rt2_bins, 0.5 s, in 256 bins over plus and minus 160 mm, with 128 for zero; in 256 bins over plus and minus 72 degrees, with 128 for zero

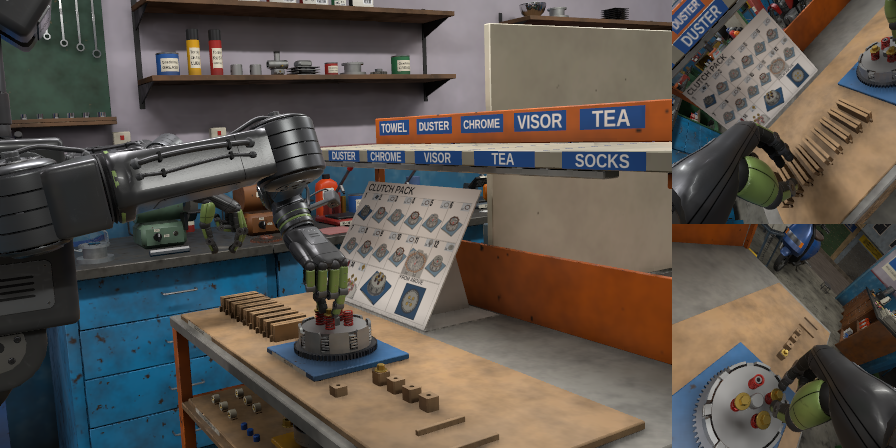R 499 -66 106, 0 0 -100, 16 -99 0, 7, tips 15 31 124, 15 63 125, 7 44 65, -10 42 58, -22 41 53. L 449 283 171, -2 -1 -100, -97 25 2, 21, tips 15 -29 125, 24 -65 126, 6 -64 125, -10 -41 66, -21 -39 59. Base. Camera -30 -1052 398, 48 87 -14, 87 -49 -5

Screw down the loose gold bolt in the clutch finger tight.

0 129 127 130 128 128 145 232 128 128 128 128 127 128 127 128 130 128 128 130 128 127 132 128 128 128 128 128 128 199 128 128 128 128 128 128 128 128 128 128 128 128 128 128 128 128 128 128
